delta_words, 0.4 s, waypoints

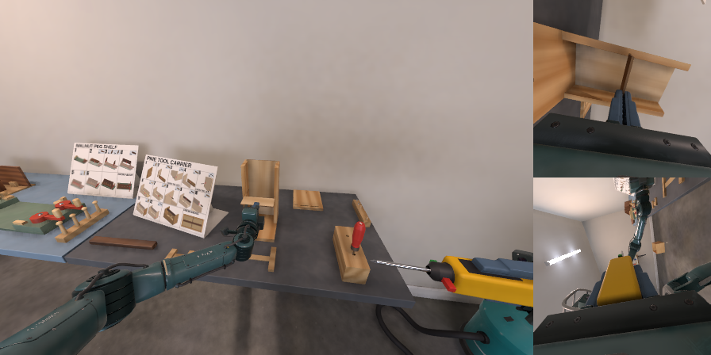R 328 268 196, -98 0 21, 0 100 0, 42. L -40 420 608, 14 1 99, 0 -100 1, 3. Base. Head 11 26. Camera 569, 0 44 90, 100 0 0

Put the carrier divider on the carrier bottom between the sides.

R up 1 tipaway 0 close 10 L up 2 away 4 close 3 B500500500
